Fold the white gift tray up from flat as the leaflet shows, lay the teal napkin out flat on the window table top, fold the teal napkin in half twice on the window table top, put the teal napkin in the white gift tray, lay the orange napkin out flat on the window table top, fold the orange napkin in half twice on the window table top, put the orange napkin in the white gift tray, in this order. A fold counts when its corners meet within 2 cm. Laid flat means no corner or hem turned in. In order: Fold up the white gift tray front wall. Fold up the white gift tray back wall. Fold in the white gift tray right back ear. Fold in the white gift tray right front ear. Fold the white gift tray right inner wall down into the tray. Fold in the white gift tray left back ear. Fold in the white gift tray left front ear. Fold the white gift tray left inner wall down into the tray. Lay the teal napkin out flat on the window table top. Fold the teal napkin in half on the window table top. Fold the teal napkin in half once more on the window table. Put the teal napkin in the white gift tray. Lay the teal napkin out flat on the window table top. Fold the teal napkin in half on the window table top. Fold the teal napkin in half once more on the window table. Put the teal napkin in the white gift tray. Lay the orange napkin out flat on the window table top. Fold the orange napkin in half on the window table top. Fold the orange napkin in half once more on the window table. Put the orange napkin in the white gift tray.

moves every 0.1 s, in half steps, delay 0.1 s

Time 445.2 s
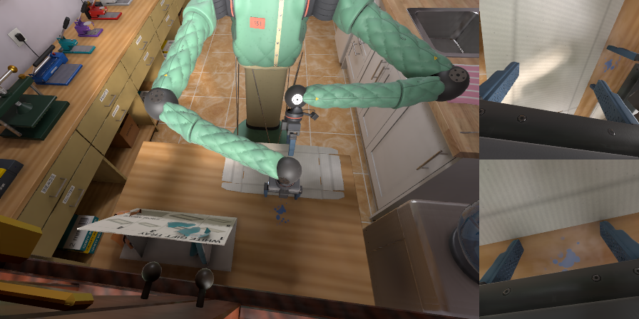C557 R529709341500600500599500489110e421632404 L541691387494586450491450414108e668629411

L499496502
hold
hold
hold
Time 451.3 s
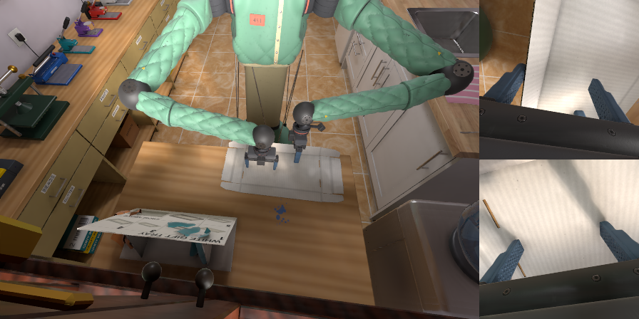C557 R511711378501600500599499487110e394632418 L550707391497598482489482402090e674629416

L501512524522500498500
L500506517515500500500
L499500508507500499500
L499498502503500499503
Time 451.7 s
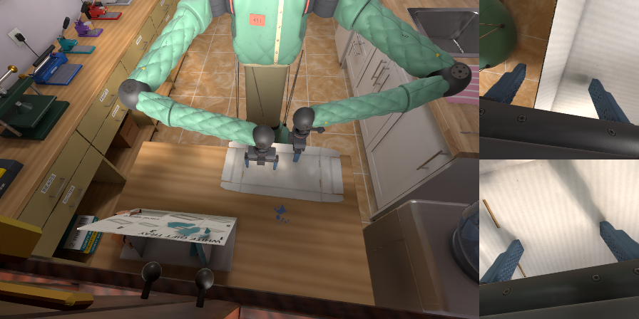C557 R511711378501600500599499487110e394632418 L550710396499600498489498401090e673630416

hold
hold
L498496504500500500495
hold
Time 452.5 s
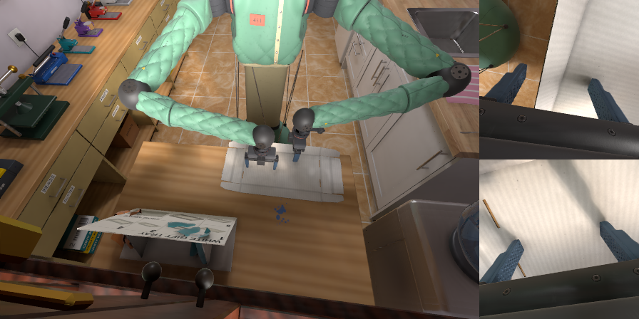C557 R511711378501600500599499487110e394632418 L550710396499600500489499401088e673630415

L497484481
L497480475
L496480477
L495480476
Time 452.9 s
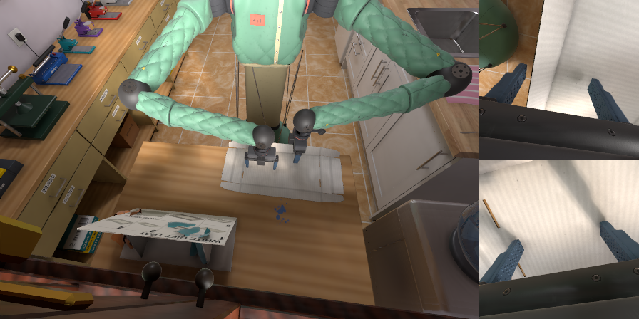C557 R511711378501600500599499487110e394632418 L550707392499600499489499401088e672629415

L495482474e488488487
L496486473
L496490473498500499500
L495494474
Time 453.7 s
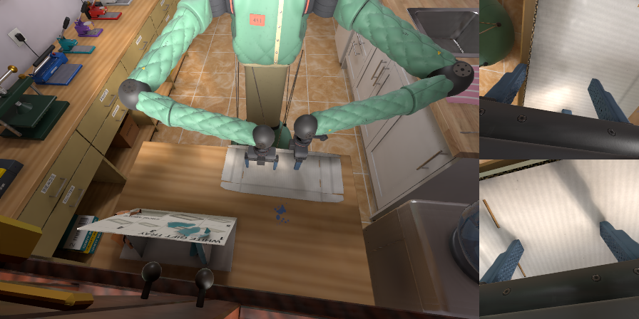C557 R511711378501600499599499487110e394632418 L549704382499600500488500401089e669626411

L497512486
L497512490
L499510493
hold
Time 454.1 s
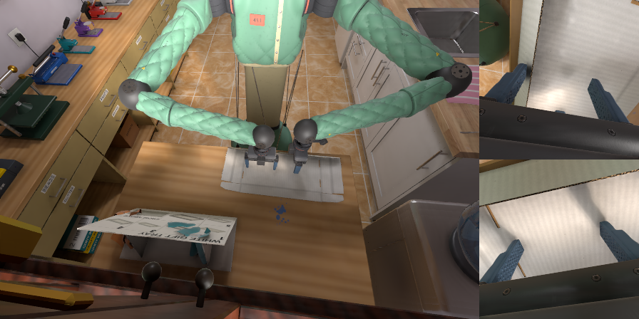C557 R511711378501600499599499487110e394632418 L548706378499600500489500401089e668627411

L498504499
hold
hold
L500494506
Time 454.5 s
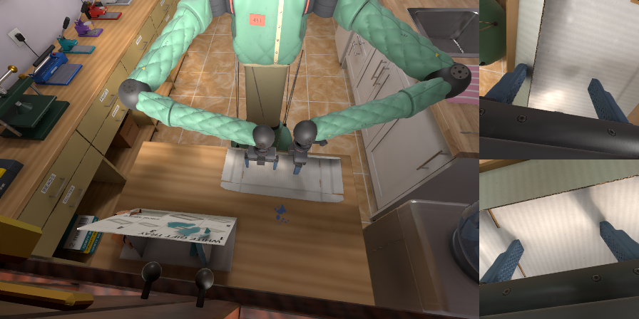C557 R511711378501600499599499487110e394632418 L548706378499600500488500401089e668627410

L500486511
L503482520
L502484531
L502492542
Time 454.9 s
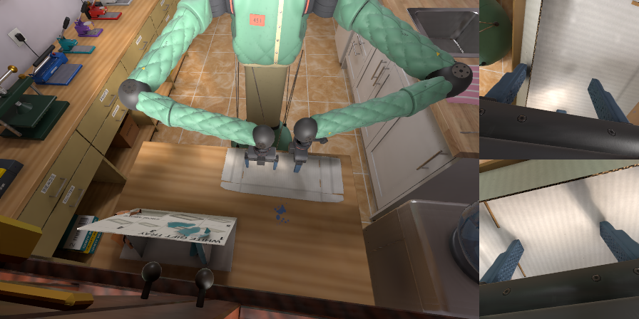C557 R511711378501600500599499487110e394632418 L549704380499600500488500401089e669626411

L501502550e506504507
L504514549
L504520543
L502524538
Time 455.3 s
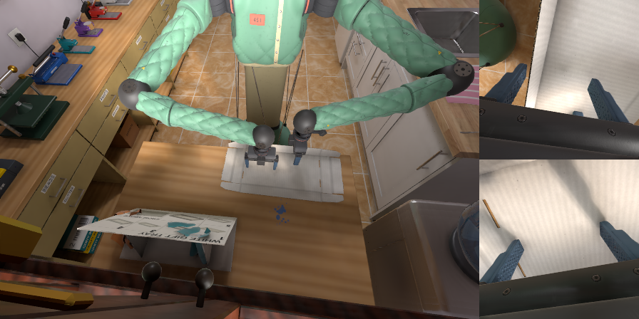C557 R511711378501600500599499487110e394632418 L549705389499600499489499401088e671627413

L500520526
L500512515
L500504506
hold
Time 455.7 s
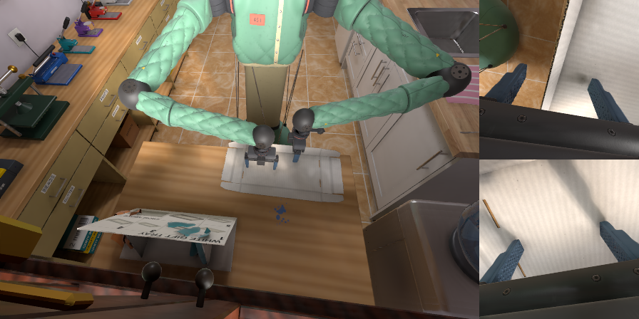C557 R511711378501600500599499487110e394632418 L550709395499600499489499401088e672630415

L499498502
hold
hold
L495486485
L493474469
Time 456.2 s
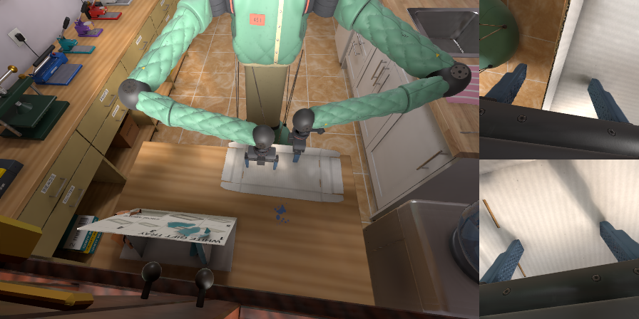C557 R511711378501600500599499487110e394632418 L550710395499600499489499401088e672630415

L493470463
L495476464
L495482464e487488484
L495488465
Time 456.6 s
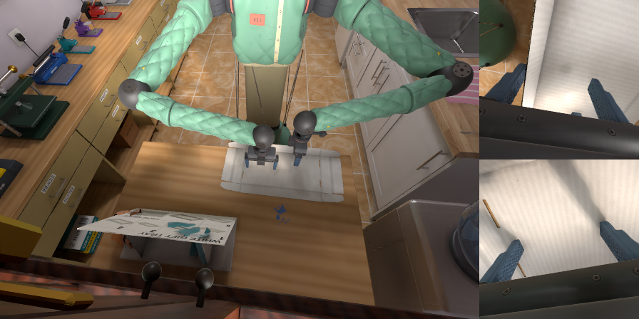C557 R511711378501600500599499487110e394632418 L549704386499600499488499401089e671627413

L494496467
L494504472
L495512476
L497516481
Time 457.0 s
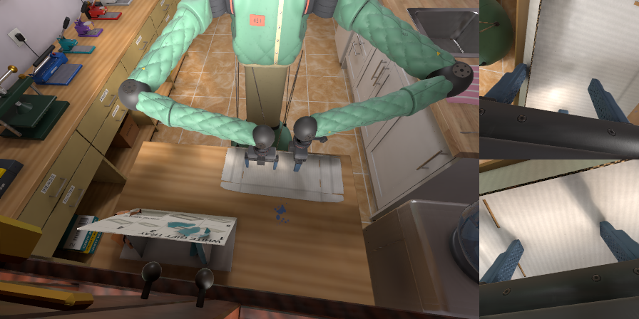C557 R511711378501600500599499487110e394633418 L548705380499600500488499401089e669626411

L497520486
L498520488
L499520493
L499522493
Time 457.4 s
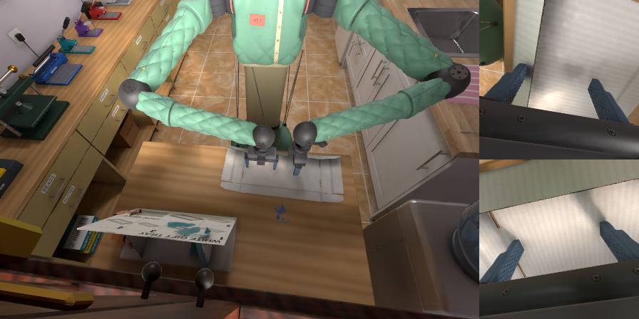C557 R511711378501600499599499487110e394633418 L548707377499600501488501401090e667627410

L499522493
L500522494
hold
L500520496
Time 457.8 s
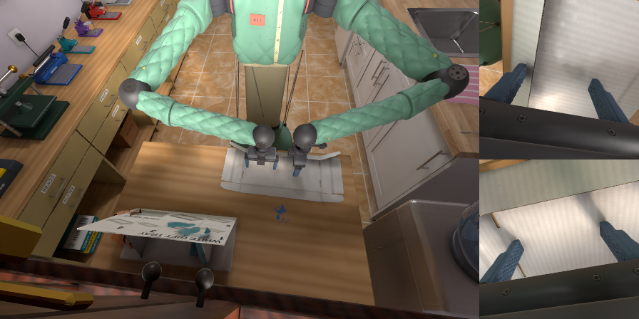C557 R511711378501600499599499487110e394633418 L548708377499600503488503401090e666628410

hold
hold
hold
L501510498
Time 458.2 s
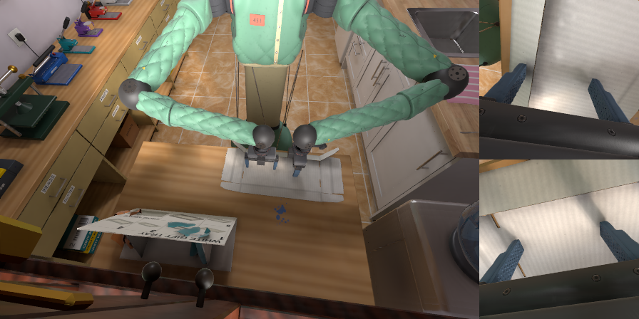C557 R511711378501600499599499487110e394633418 L548709376499600503488503401090e666628409

L502500501491498501493
L501490507
L501480518494500500483
L502476531
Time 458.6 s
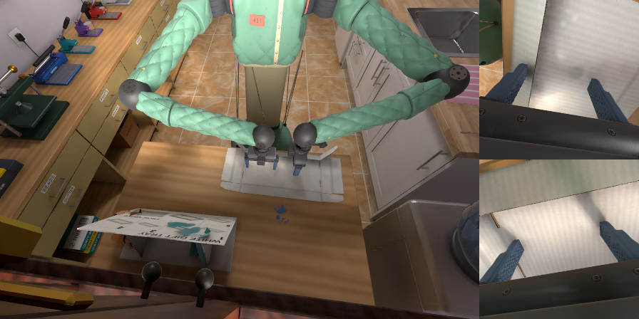C557 R511711378501600500599499487110e394633418 L548707378499600501489501401077e667628410

L503476540496500500489e509490506
L502486548
L503496551498500499488
L506512550
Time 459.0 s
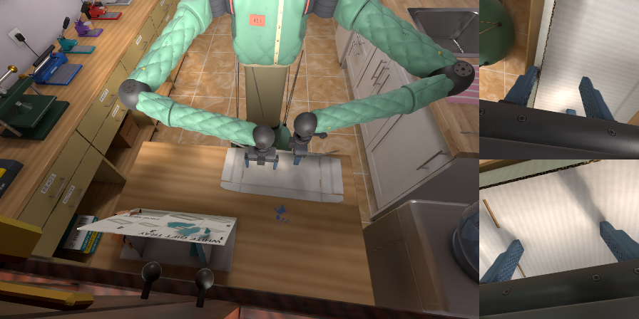C557 R511711378501600500599499487110e394633418 L549704386499600499489499401051e670626412

L505524545500500500495
L503526536
L503522525
L501512513
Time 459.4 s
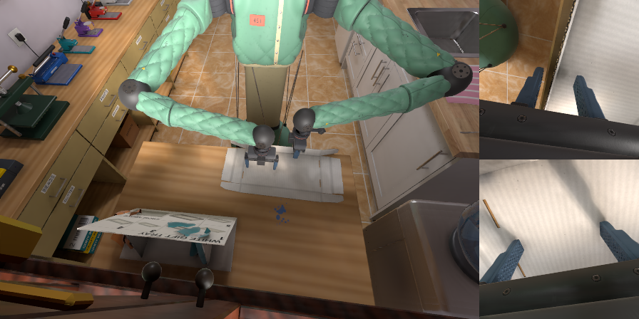C557 R511711378501600500599499487110e394633418 L550708394499600499489499401044e672629415

hold
hold
hold
R498492504
R498472499 L499498502500500500478
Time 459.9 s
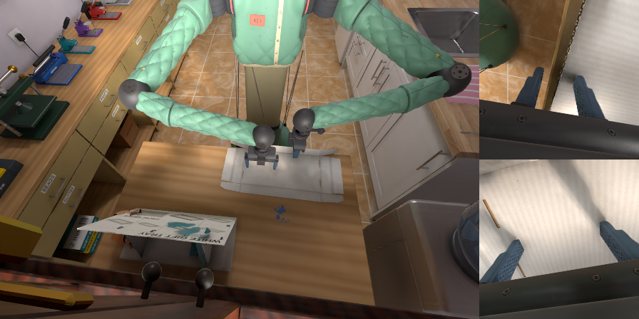C557 R511711378501600500599499487110e394633418 L550710395499600499489499401044e673630415

R503454477509498499500
R505448455519498497500 L498496504500500500460
R508454437525500497500 L499496502498500499473
R507464429529500497500 L499498502
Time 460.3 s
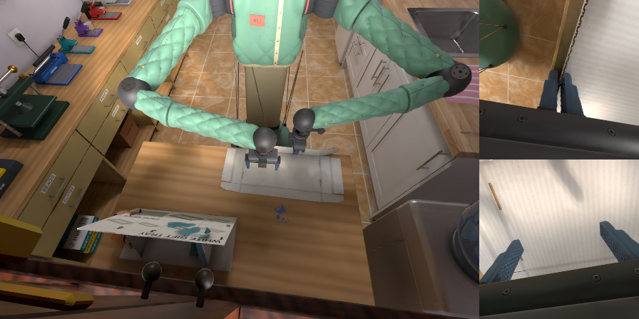C557 R512703371502600509599499489110e396629416 L551710395499600499489499401002e673630415

R508466426530500495500
R504472426529500497500
R501490429529500497500 L497498501501500498500
R501512427529500497500
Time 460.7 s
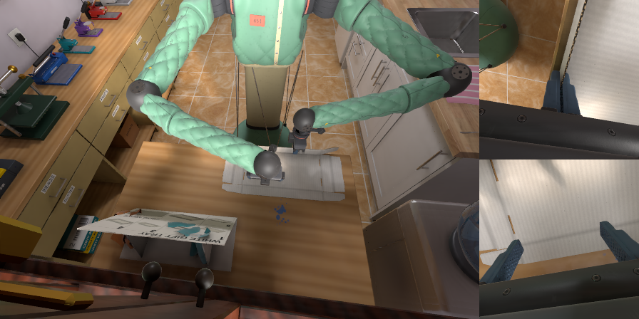C557 R514697355504595532599500488110e406627410 L551710395499600499488499401001e673630415

R501526427527500498500
R503526424525500497500
R503526428523500496500
R502528441520500497500
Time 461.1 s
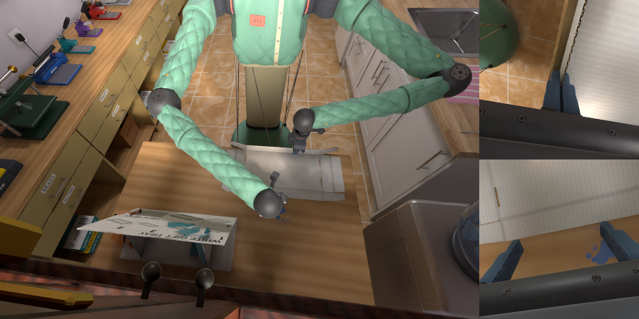C557 R514702338507586551599499488110e424632404 L550710395499600499488499401001e673630415

R499532470511500500500 L498498504
R497534492
R494522504
hold
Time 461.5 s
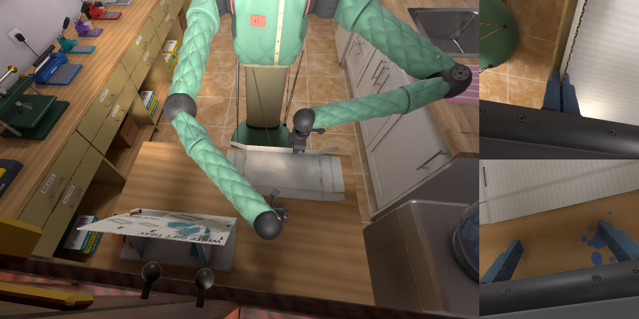C557 R514709332508582557599499488110e437636401 L550710395499600499488499401001e672630415

hold
R499498502500500500500
hold
hold
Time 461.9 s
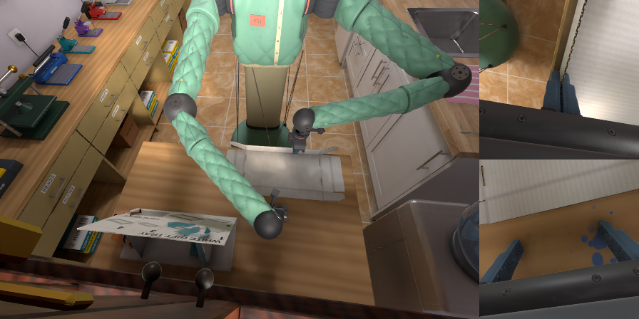C557 R515709332507582557599499488110e437636401 L550710395499600499489499401001e673630415

L500492500494500500500
L503484497487500501500
L506478496480500503500
L509478493473500502500
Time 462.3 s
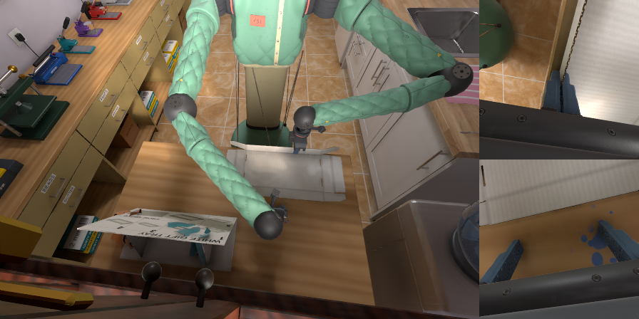C557 R515709332507582557599499488110e437636401 L551708394498600493489492401001e674629416

L512486492471498501500e514494512
L511492494473500502500
L510494491473500504500
L510494491473500504500
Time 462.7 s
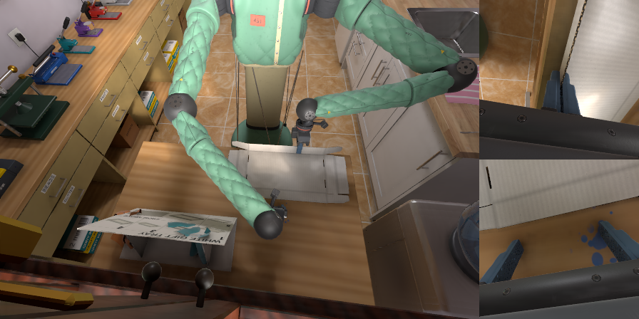C557 R515709332507582557599499488110e437636401 L554706392496596473489473404001e678628419

L511492494471500503500
L513490494471500501500
L510494497478500502500
L505496498484500502500
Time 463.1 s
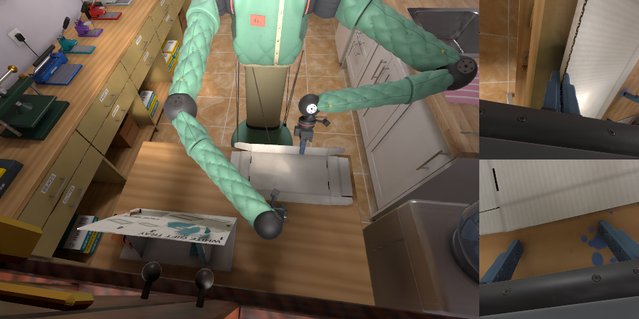C557 R515709332507582557599499488110e437636401 L556704390494589454490454412001e682630424

L502496501
hold
hold
hold
R500492511
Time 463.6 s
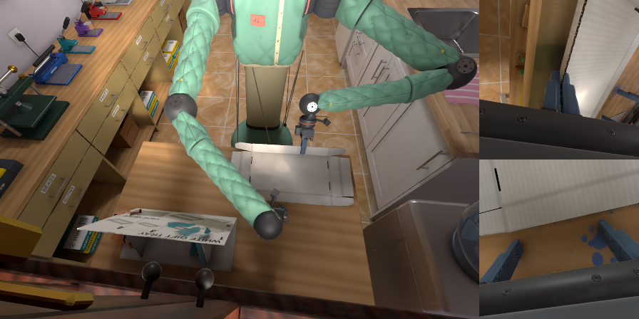C557 R514709332507582557599499488110e437636401 L557704390493586450490449414001e683631426

R501486520
R502484531
R502486538
R504492543
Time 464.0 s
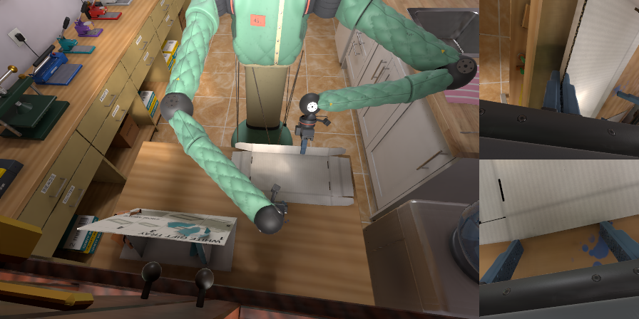C557 R515707336507582557599500488110e434636402 L557704390493586450490450414001e683631426

R504496543
R502504538
R502510533
R500516522
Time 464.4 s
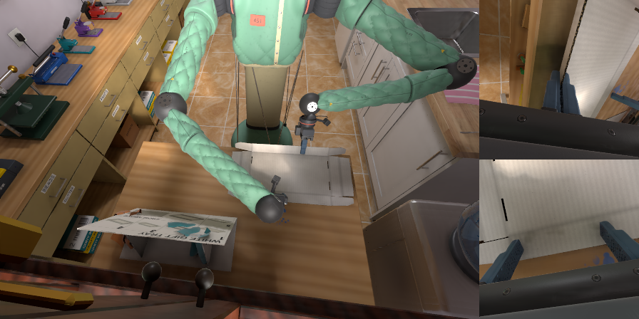C557 R516708344507582557599499488110e427637404 L557704390493586450490450414001e683631426

R498516510
R498508504
hold
hold
L499488497505500498500
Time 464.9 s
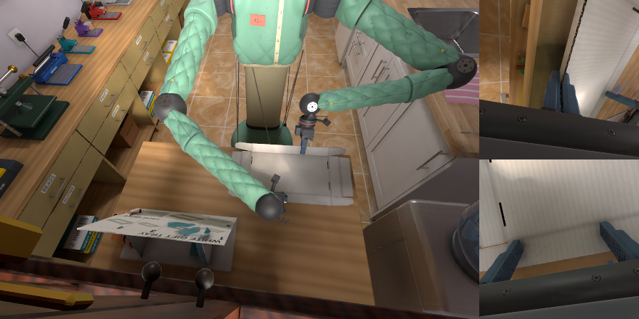C557 R516710346507582557599499488110e426639405 L557704390493586450491450414001e683631426

L499478493514500497500
L498466488523500496500
L498460488530500495500e488460476
L497456486530500495500
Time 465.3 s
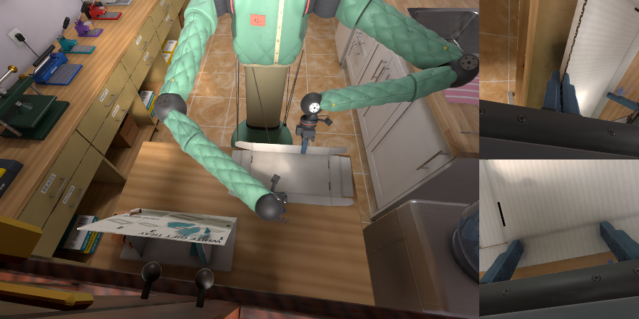C557 R516710346508582557599499488110e426639405 L557701389494591460490459409001e683627424

L495458485530498495500
L495458485530498495500
L494456483533500494500
L493460480533500494500
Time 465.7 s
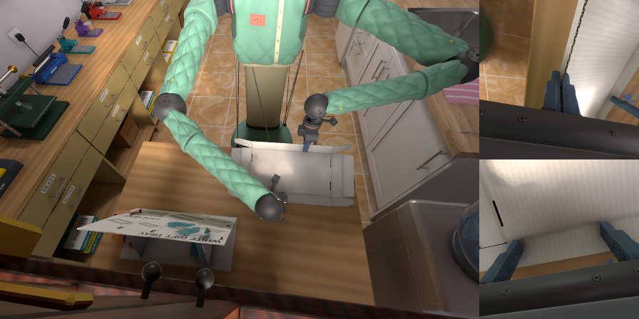C557 R516710346508582557599499487110e426639405 L557692386497598483489482402001e680619420

L494460478531498493500
L493462475530498495500
L492460471530500495500e463482463
L492464471530500495500
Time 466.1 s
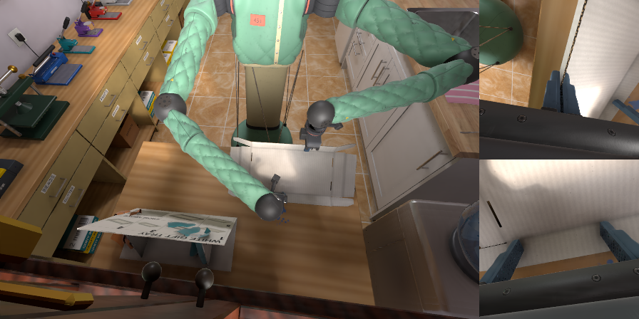C557 R516710346508582557599499488110e426639405 L556685382500600508489508401001e676616415

L492464471531500493500
L495468470531500493500
L496468468530500495500
L494470467530500495500
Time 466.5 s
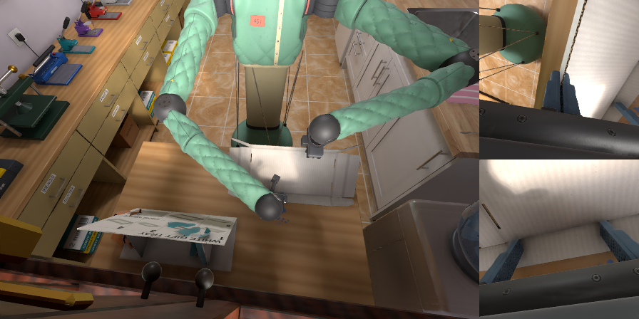C557 R516710346508582557599499488110e426639405 L556678375503595532489532406001e669613408

L495470465530500495500
L494474467530500495500
L493478469526500495500e449502466
L493484475520500497500e456494471
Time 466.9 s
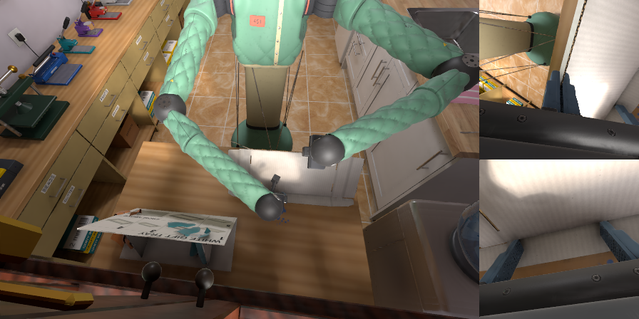C557 R516710346508582557599499488110e426639405 L555672368506584554490554416001e660614402

L494486483514500497500
L495492491507500499500e471496482
hold
hold
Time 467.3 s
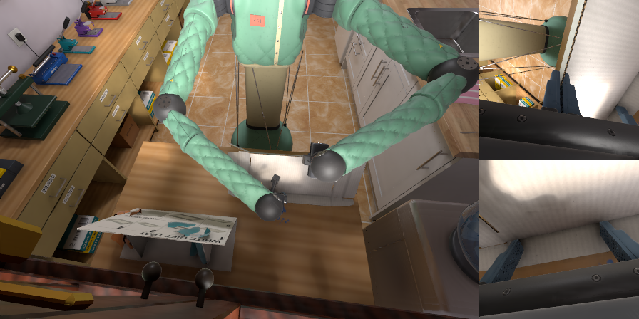C557 R516710346508582557599499488110e426639405 L554670363507577563491564423001e655612399

hold
R496476494
R495452481 L497498503
R493450474497500501500 L500504515492500499500
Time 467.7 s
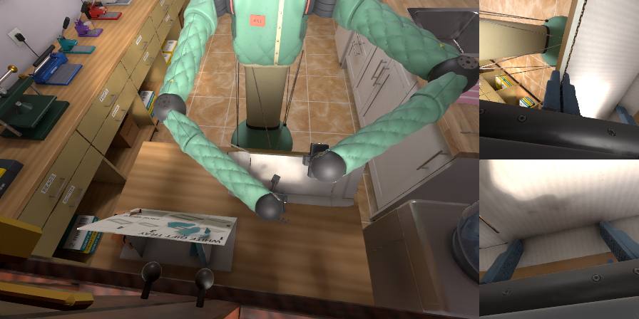C557 R516709345508582557599499488110e426638405 L554670363507577563491564424001e655611399

R494470478496500500500 L502512531482500501500
R497474471493500501500 L506522543475500503500
R496474462491500501500 L508530551469500502500
R494490457488498502500 L507538552466500504500
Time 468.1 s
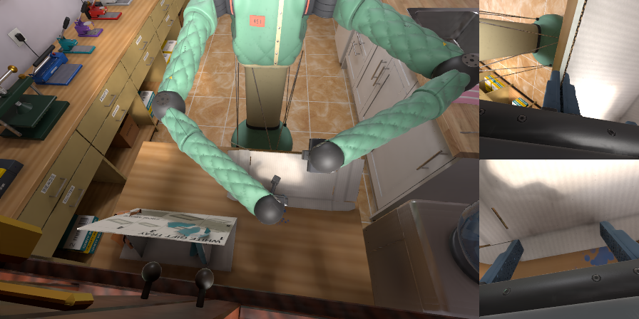C557 R515701339507583555599500488110e428633403 L555673369506584554491555417001e660611402

R490510455487498501500 L503544551466500504500
R492516462489500500500 L501548546466500504500e533512526
R492512477493502501500 L501548539468500504500
R497510492496500500500 L502552538465500505500
